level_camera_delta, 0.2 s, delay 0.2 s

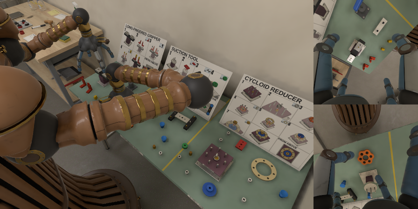R -217 804 691, 0 100 0, 27 0 96, 99, tips 0 -60 179, 145 0 158, 0 59 179, -146 0 158. L -417 686 1019, 0 100 0, 59 0 -81, 195, tips 0 110 179, 110 0 179, 0 -110 179, -110 0 179. Base. Camera 900, -4 73 68, 100 6 0

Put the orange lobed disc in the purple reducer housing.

R501506499500500500497t500503500i500500499m500497500r500500500 L500500500 B500500500
